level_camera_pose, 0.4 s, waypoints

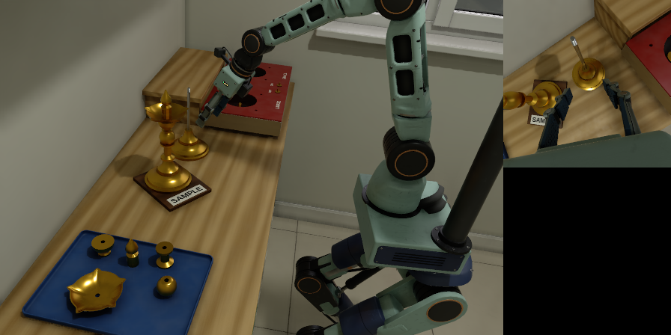R -69 589 1109, -42 88 22, 47 0 88, 73. Base. Camera 739, 5 57 82, 100 -9 0
R483647527458588522547500588073 B500500500

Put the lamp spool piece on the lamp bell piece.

R499642499458590513529499596067
